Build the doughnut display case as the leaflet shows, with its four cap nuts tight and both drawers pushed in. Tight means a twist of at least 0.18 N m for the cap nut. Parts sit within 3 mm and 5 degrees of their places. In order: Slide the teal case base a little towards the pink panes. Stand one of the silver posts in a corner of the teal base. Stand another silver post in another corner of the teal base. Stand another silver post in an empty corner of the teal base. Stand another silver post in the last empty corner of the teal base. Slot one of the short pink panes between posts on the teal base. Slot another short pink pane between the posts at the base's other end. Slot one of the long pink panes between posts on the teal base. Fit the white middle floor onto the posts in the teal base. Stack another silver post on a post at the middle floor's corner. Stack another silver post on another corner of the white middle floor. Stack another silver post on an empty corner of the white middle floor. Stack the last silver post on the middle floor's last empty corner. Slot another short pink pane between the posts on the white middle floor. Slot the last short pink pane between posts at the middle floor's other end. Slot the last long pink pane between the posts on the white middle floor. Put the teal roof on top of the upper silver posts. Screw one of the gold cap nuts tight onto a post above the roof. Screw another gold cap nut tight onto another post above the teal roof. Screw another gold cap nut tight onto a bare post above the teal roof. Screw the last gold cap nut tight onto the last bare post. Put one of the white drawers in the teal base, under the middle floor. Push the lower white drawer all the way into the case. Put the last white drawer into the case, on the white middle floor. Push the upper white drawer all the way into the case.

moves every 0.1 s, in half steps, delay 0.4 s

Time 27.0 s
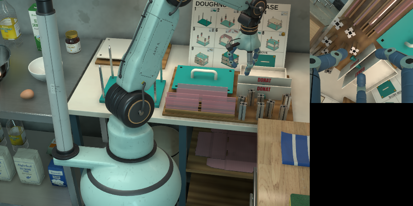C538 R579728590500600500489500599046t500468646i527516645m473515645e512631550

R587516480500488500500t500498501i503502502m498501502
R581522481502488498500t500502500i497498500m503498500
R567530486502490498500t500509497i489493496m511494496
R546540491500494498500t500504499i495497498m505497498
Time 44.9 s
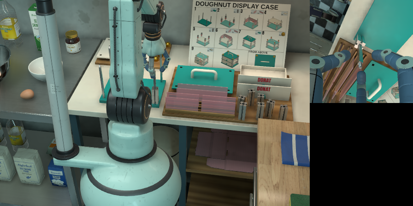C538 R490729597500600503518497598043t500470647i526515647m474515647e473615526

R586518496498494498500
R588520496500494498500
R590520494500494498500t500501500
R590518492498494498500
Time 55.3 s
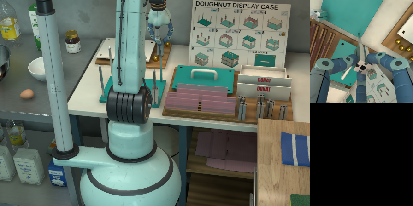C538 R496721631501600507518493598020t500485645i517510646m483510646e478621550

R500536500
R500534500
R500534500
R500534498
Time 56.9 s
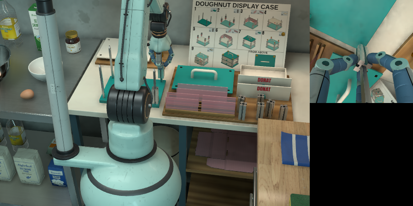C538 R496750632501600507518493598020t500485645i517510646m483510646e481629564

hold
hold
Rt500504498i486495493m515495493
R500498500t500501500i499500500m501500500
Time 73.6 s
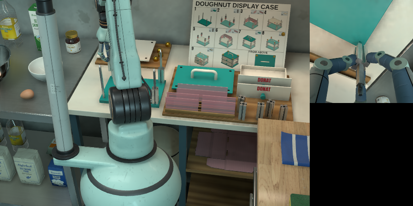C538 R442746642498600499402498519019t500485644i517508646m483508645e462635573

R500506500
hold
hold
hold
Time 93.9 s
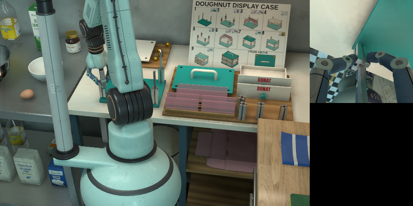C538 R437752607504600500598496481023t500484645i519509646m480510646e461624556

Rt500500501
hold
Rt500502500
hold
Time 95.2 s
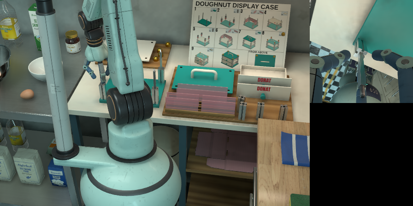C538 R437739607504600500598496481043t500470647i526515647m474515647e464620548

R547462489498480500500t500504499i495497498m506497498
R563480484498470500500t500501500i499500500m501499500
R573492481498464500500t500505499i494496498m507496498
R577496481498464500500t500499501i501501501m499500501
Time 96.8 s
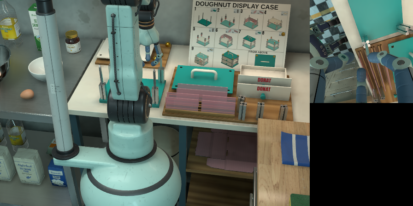C538 R489720593500600501582499557025t500478646i518510645m483510645e472615519

R581524477500472498500
R579528477500474498500t500499500m501500500
R579530477498474498500t500501500m500500501
R581530477498474498500m500499500
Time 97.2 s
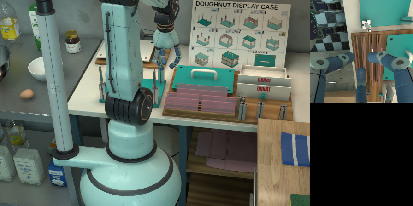C538 R505722588499600501566500575028t500478646i519511646m481511646e471615522

R581532479500474498500t500504499i495497498m505497498
R581530479500472496500t500499500i500501500m501499499
R579530477500472496500t500500501i500500501
R577530479500474498500t500499501m499501501
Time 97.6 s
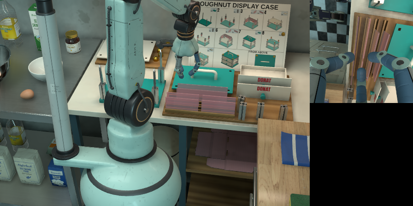C538 R522728583499600500550500587027t500478646i519511646m481511647e476616530

R575534479500474498500t500504499i496498499m504498499
R569538481500474498500t500501500i499500500m499500501
R545546485498484498500
R522550493
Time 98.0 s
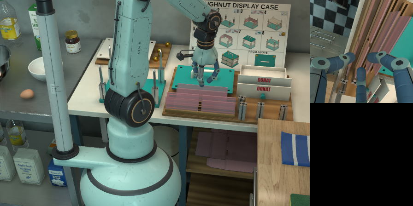C538 R539735578499600501531500595025t500479647i518511647m483510646e485618537

R508544497m499501500
R502534500
R500520500
hold
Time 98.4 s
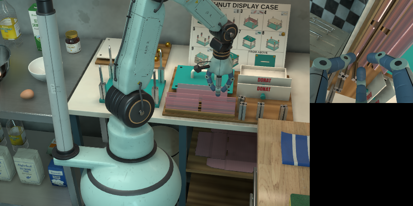C538 R550744575500600500519500598024t500480647i517510646m482510647e495622543

hold
hold
R500506502
R498512502
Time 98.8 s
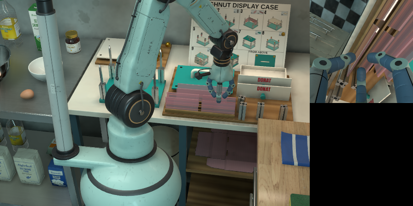C538 R550749575500600500519500598024t500480647i517510647m482510646e498623545

R498520500
R498524500
R498522500
R500520500
R500516500
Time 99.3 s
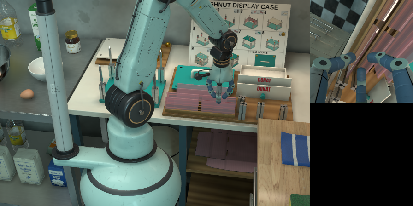C538 R550751575500600500519500598024t500480647i517510647m482510646e500624546

R500510500
R500506500
hold
hold
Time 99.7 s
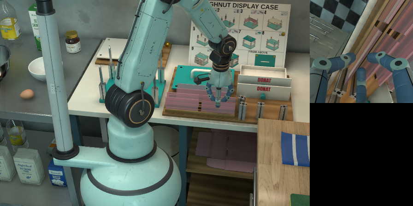C538 R550755575500600500520500598024t500480647i517510647m482510646e502626548

Rt500506500i496497500m504498500
hold
Rt500506500i496497500m504498500
Rt500506500i496497500m504497500
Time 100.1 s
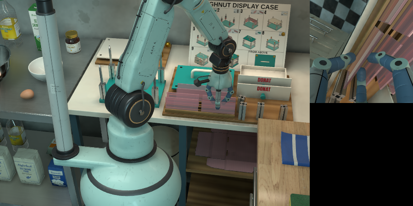C538 R550757575500600500519500598024t500480647i517510647m482510646e502626548

Rt500506500i496498500m504498500
Rt500506500i495498500m504497500
Rt500501500i499500500m505497500
Rt500500499m505497499
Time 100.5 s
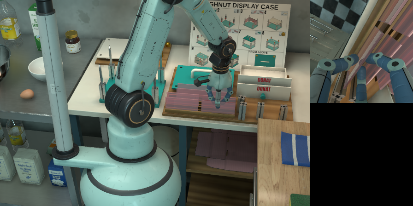C538 R550757575500600500519500598012t500487647i513507647m487508647e502626548

R500500500m506496499
Rm506496499
Rt500502499i499499499m504497499
Rt500512494i487492492m512492491
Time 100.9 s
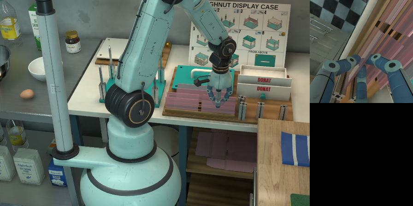C538 R550756575500600500519500598008t500489648i511507647m490507648e502626548

Rt500522487i476486483m523485481
R500498500t500528481i471483475m529481472
R500484500t500526482i474483478m527481474
R500466500
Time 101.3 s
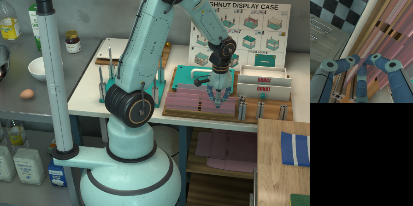C538 R550756575500600500519500598003t500489647i508506646m494505647e502626548

R500444502t500525483i474483477
R498430502
R498426502
R496432502500498500500
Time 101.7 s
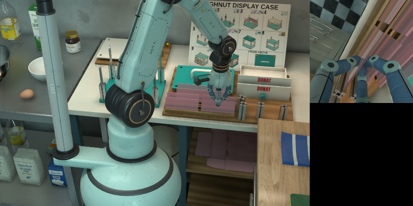C538 R550753575500600500519500598000t500491646i506505644m495505646e500624546

R492446507500490500500
R489464513500480502500
R483480519500474502500
R477494522500470500500
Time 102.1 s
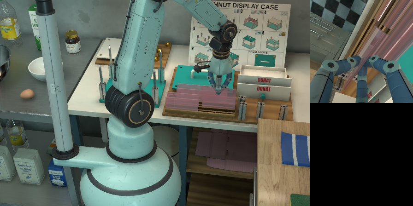C538 R549738576501600500519500598000t500491646i506505644m495505646e491620540

R476500524500468500500
R476500526500468500500
R476500526500468500500
R476500524500468500500
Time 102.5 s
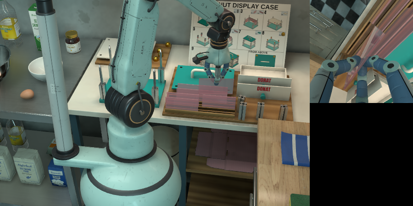C538 R545733579500600500501500600000t500491646i505505644m495505646e488619538

R476500524500468502500m526480475
R477500524500468502500
R477500524500468500500
R477500524502468500500m528482474
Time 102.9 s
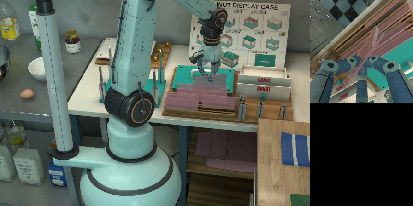C538 R540733585500600500477500597000t500491646i505505644m495505646e486619539

R476500524502468500500
R476500524500468500500
R476500524500470500500
R476500526500468502500
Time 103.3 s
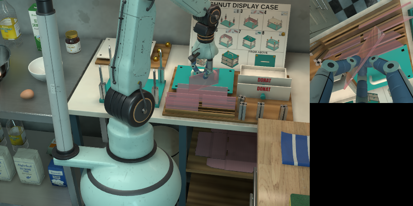C538 R535733590500600500454500589000t500491646i505505644m495505646e485619540

R476500524500468502500
R476500524500468500500
R476500524500468500500
R477500524500468500500
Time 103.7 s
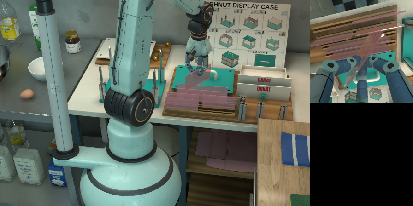C538 R530733595500600500434500575000t500491646i505505644m495505646e484619541

R477500524502468500500
R476500524502468502500
R476500524500468502500
R474500524500470500500
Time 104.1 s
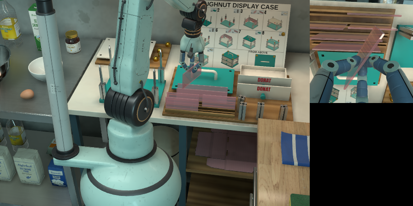C538 R525733600500600500418500557000t500491646i505505644m495505646e484619543

R468500524500472500500
R459500523500476500500
R445502524500480500500
R435504522502486500500
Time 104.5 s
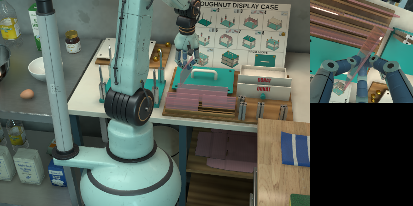C538 R519733605500600500407500536000t500491646i505505644m495505646e483620544

R435504520502490502500
R443504516500492502500
R457504513
R471502510500496500500
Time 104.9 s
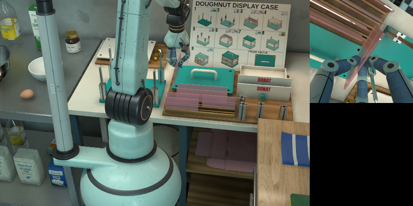C538 R508733610500600500402500522000t500491646i505505644m495505646e481620545

R484500505
hold
hold
hold
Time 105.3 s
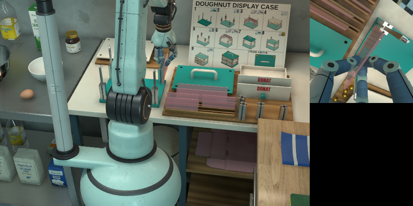C538 R498734613500600500402500517000t500491646i505505644m495505646e479620546

R494504500
R488508503
R482512503500502498500
R478512503
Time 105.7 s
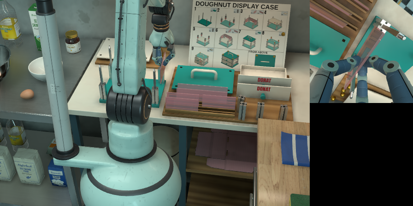C538 R497734613500600500401500517000t500491646i505505644m495505646e479620546

R480510503498502498500
R488506503
R494502502
hold
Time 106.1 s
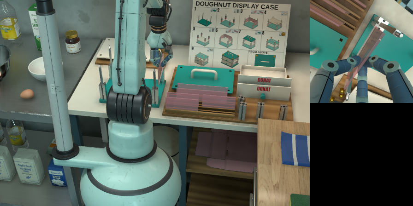C538 R494736614501600500402501518000t500491646i505505644m495505646e478620547

hold
hold
hold
R502500500
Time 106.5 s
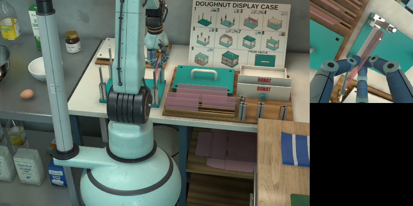C538 R492737614501600499402502518000t500491646i505505644m495505646e478621548

hold
R502504500
R500506500
R500506500
R500506500
R500506500
R500506500
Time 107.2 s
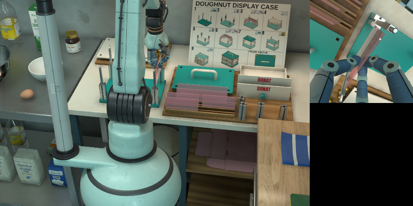C538 R493738614501600499402501518000t500491646i505505644m495505646e478621549

R500506500
R500506500
R500506500
R500506500
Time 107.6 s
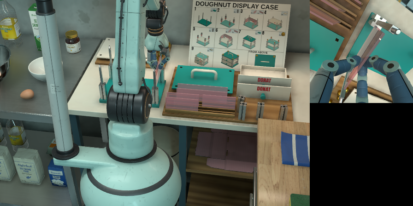C538 R493739615501600499402501518000t500491646i505505644m495505646e478621549

R500506502
hold
hold
R500500498
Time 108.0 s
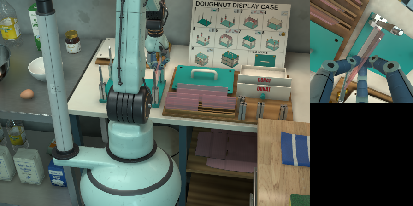C538 R492740614501600499402501518000t500491646i505505644m495505646e478621550

hold
R500500500
R500504500
R500510500
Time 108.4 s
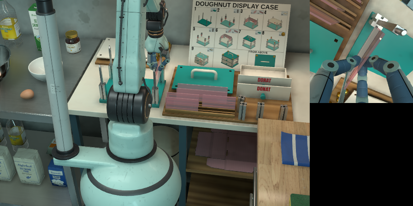C538 R492741615501600499402501518000t500491646i505505644m495505646e478622551

R500518500
R500526498
R500532498
R500532500
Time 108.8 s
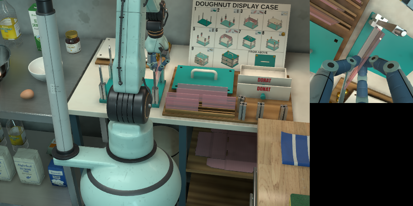C538 R492742615501600499402501518000t500491646i505505644m495505646e478622551

R500530500
R500526500
R500520500
R500516500
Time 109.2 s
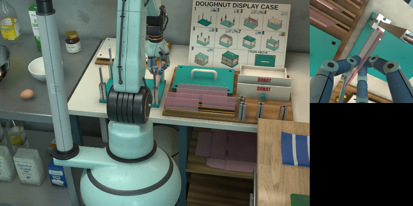C538 R492748614501600499402501518000t500491646i505505644m495505646e479624555

R500510500
hold
hold
hold
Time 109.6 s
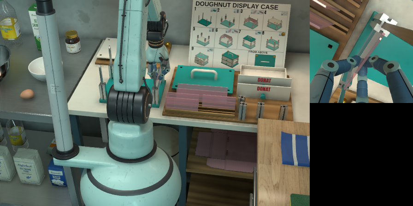C538 R492753615501600499402501518000t500491646i505505644m495505646e480625559

hold
R500502500
R500506500
R500506500
R500506500
R500506500
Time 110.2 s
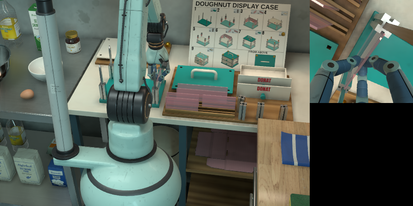C538 R492754615501600499402501518000t500491646i505505644m495505646e480626559

R500506500
R500506500
hold
R500504500
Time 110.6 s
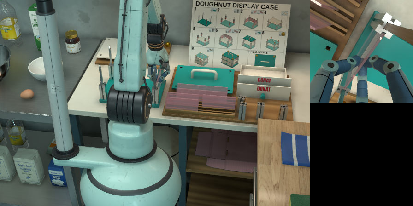C538 R492755615501600499402501518000t500491646i505505644m495505646e480626560

R500500500
hold
hold
hold
hold
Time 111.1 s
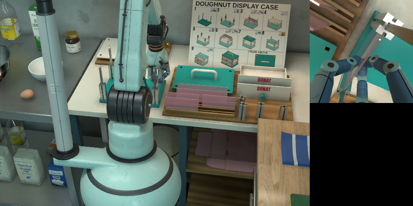C538 R492756615501600499402502518000t500491646i505505644m495505646e480626560

hold
Rt500516491i483489488m518488486
Rt500503498i497498498m503498498
Rt500498500i501501500m499501500
Rt500497500i503502500m497502500
Rt500493500i507503500m492504500
Rt500490500i508503501m490504500
Rt500493500i508503501
Ri505502501m494501500
Ri503501501
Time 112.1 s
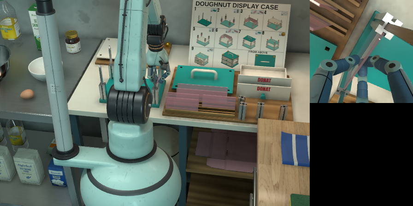C538 R492756615501600499402502518006t500488646i508507645m493507646e480626560

hold
Rm499500501
hold
Ri501500500
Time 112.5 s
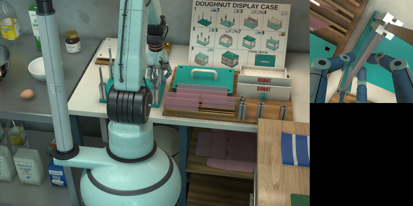C538 R492756615501600499402502518023t500480646i516510646m483510646e480626560

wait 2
R500482500
R500458500
R502436498
R506426498500502500500
R516432495500508500500
R529450490500518500500
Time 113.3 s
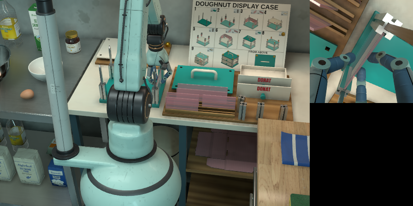C538 R492753615501600499402502518025t500480646i518510646m482510647e480625557

R547472485500526500500
R557486482500532500500
R561492480500536502500
R563494478500536502500
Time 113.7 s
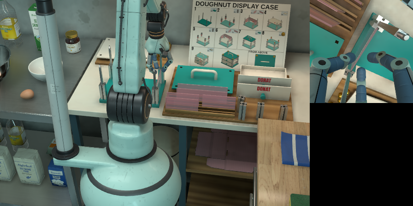C538 R495739614501600500403501523025t500480646i518510646m482510647e479620548

R561496478500536500500
R557498476500536498500
R548502475500536498500
R542506473500536500500
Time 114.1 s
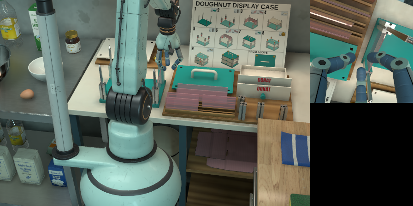C538 R507736609500600500411500546025t500480646i518510646m482510647e481620545

R538508475500536500500
R540508475500536498500
R540506473500534498500
R540506473500536500500
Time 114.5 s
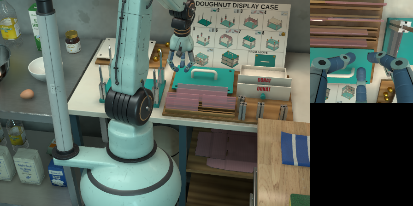C538 R519736604500600500427500568025t500480646i518510646m482510647e484620545

R540508473498536500500
R540508473498536498500
R540508473500536498500
R540508473500534500500
